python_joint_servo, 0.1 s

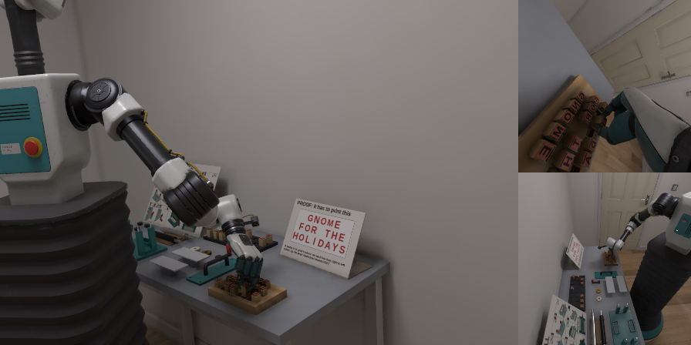R joints -35 42 111 24 -111 133, 79 -463 54, -28 20 -94, -58 -81 0, 5, tips 16 33 124, 16 60 126, 7 45 63, -10 43 56, -22 42 51. Torso joints 461. Base. Camera -1044 -725 595, 97 17 -20, 16 -98 -8
arm.servo_j([-0.618, 0.728, 1.934, 0.417, -1.938, 2.323])
arm.gripper.move(0.005)
arm.move_thumb(0.016, 0.033, 0.124)
arm.move_index(0.016, 0.060, 0.126)
arm.move_middle(0.007, 0.045, 0.063)
arm.move_ring(-0.010, 0.043, 0.056)
arm.move_little(-0.022, 0.042, 0.051)
torso.move(0.461)
base.move(0.000, 0.000, 0.000)

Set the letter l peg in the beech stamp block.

arm.servo_j([-0.620, 0.714, 1.921, 0.401, -1.926, 2.314])
arm.gripper.move(0.000)
arm.move_thumb(0.018, 0.051, 0.118)
arm.move_index(0.019, 0.043, 0.120)
arm.move_little(-0.021, 0.041, 0.051)
